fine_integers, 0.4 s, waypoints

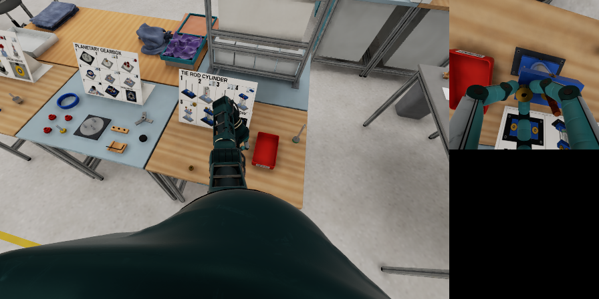R 546 57 957, -1 0 -100, 32 95 0, 20, tips 0 -18 152, 16 9 151, -16 9 151. Base. Camera 96 14 1720, 48 11 -87, 21 -98 0
54552,5680,95696,-5030,-30932,-13,1954,0,-1779,15153,1560,901,15124,-1594,920,15112,0,0,0

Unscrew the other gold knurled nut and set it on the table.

54558,5688,96024,8324,-30335,54,483,0,-103,14300,-527,-334,13784,460,-295,13811,-1,0,-1
